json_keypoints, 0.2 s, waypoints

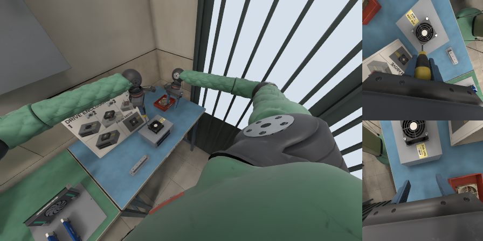R 679 -401 164, -11 41 -91, 96 28 1, 66. L 655 -185 254, -1 0 -100, -85 53 0, 29. Base. Head -38 50. Camera 124 -54 768, 50 -39 -77, -62 -79 0
{"right": {"points": [692.2, -450.0, 272.9, 638.1, -412.8, 163.7, 720.4, -388.6, 164.9]}, "left": {"points": [655.4, -184.5, 373.7, 634.0, -171.6, 253.8, 675.6, -197.5, 253.6]}, "base": [0.0, 0.0, 0.000], "head": [-0.664, 0.872]}

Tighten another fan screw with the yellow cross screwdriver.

{"right": {"points": [692.5, -449.9, 272.7, 638.3, -412.7, 163.6, 720.6, -388.5, 164.7]}, "left": {"points": [654.7, -182.9, 367.2, 646.5, -176.8, 247.2, 661.4, -190.2, 247.2]}}
